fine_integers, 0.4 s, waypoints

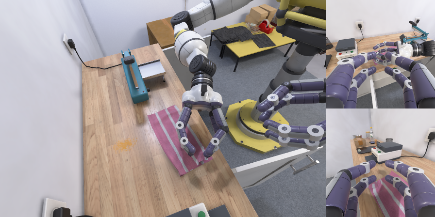R 949 26 938, 72 65 -24, 67 -74 0, 30, tips 30 -28 235, 29 28 235, -29 28 235, -29 -28 235. L 788 125 1061, 68 -60 -42, -66 -75 0, 28, tips 29 27 234, 29 -27 235, -29 -27 235, -29 27 234. Camera 1152 144 1469, -34 -51 -79, -76 64 -8
94879,2564,93760,-20362,-7822,-15928,3018,2967,-2792,23463,2948,2786,23494,-2948,2789,23479,-2948,-2803,23464,78754,12480,106122,22181,-8302,14173,2786,2945,2680,23414,2948,-2666,23455,-2948,-2732,23453,-2948,2689,23403

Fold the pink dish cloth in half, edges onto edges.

95093,3393,93732,-18645,-9774,-14652,2994,2968,-2792,23461,2948,2796,23489,-2948,2846,23524,-2948,-2850,23513,78752,12537,106113,22182,-8307,14173,2813,2945,2683,23411,2948,-2683,23422,-2948,-2726,23459,-2948,2622,23407
